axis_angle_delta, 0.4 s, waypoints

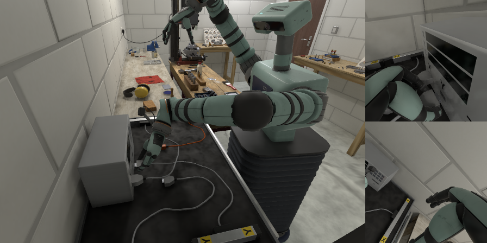R 468 -9 365, 0 0 -100, 100 0 0, 81, tips 13 -10 103, 18 89 104, 3 89 105. L 614 292 47, 60 9 -80, 16 -99 0, 16, tips 13 -19 104, 13 -57 105, 5 -37 53. Base. Camera 519 741 468, -8 -86 -51, -100 8 1

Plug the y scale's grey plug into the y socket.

right position: 0.0 0.0 0.0
left position: 0.3 0.1 0.0; rotation: -0.33 0.94 -0.02 1.3; gripper: 0.1; thumb: 0.1 -1.7 -0.4; index: 0.2 1.6 -0.5; middle: 0.0 0.0 0.0
